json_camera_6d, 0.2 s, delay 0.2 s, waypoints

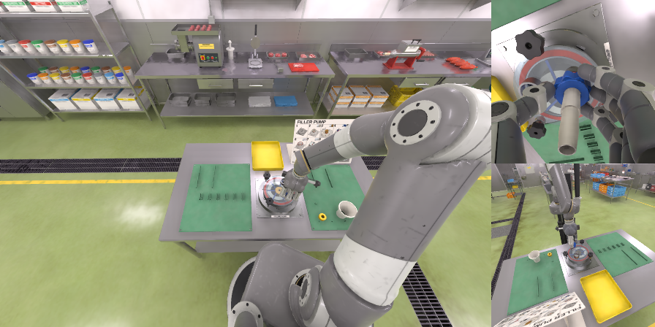R 225 141 843, -2 56 83, -36 77 -53, 47, tips 0 -37 176, 30 15 178, 0 34 178, -30 20 177. Base. Camera 910, 0 -60 -80
{"arm": {"position": [0.225, 0.141, 0.843], "rotation": [0.932, 0.310, -0.189, -0.362, 0.769, -0.527], "gripper": 0.047, "thumb": [0.000, -0.037, 0.176], "index": [0.030, 0.015, 0.178], "middle": [0.000, 0.034, 0.178], "ring": [-0.030, 0.020, 0.177]}, "base": [0.000, 0.000, 0.000]}

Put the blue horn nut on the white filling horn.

{"arm": {"position": [0.225, 0.143, 0.845], "rotation": [0.932, 0.308, -0.192, -0.362, 0.768, -0.529], "gripper": 0.032, "thumb": [0.000, -0.027, 0.174], "index": [0.030, 0.012, 0.177], "middle": [0.000, 0.027, 0.177], "ring": [-0.030, 0.014, 0.175]}, "base": [0.000, 0.000, -0.001]}
